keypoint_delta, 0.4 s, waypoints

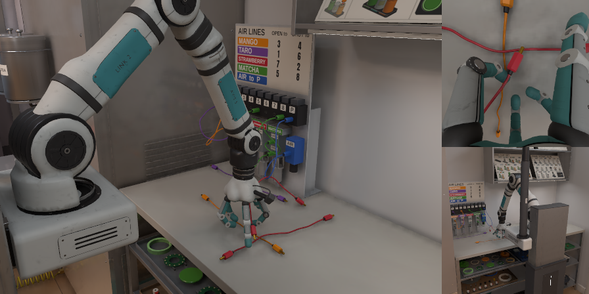R 58 565 991, -1 100 0, -98 -1 22, 38, tips 0 -27 133, 107 -35 134, 16 21 133, -15 22 133, -108 -35 133. Base. Camera 594, 0 32 95, 100 0 0

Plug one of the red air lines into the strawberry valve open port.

R508524498505499499496499501t500500500i503499497m500500500r500500500l496499496 B500500500
